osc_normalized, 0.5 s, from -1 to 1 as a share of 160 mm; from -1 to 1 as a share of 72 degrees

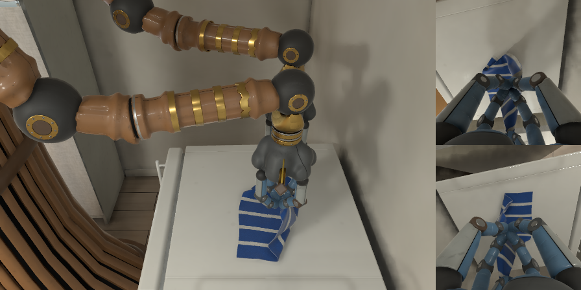R 679 -149 165, -2 0 -100, -57 82 1, 0, tips 0 -13 174, 12 -1 174, 1 5 169, -12 1 173. L 713 41 165, -1 0 -100, 82 57 -1, 3, tips 0 13 175, 8 2 171, 0 -9 172, -12 -2 174. Camera 583 -698 768, -5 78 -62, 100 3 -5

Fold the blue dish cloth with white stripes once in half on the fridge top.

[0.096, -0.004, -0.326, 0.001, -0.003, 0.043, 1.00, 0.000, 0.000, 0.000, 0.000, 0.000, 0.000, 0.000, 0.000, 0.000, 0.000, 0.000, 0.000, 0.027, 0.007, -0.328, -0.001, 0.003, 0.041, 1.00, 0.000, 0.000, 0.000, 0.000, 0.000, 0.000, 0.000, 0.000, 0.000, 0.000, 0.000, 0.000]
